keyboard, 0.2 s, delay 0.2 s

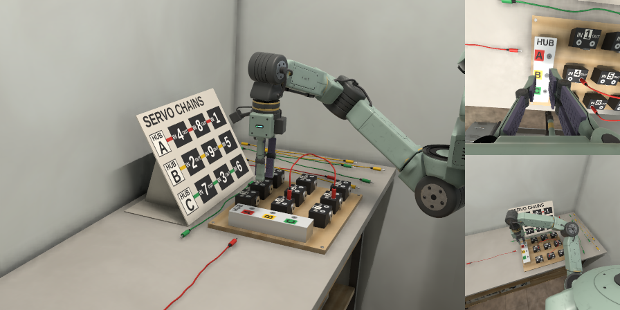R 87 445 1277, 0 100 0, 34 0 94, 22. Base. Camera 604, 1 30 95, 100 -3 0

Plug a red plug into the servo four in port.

> a8 f6 s8 e8
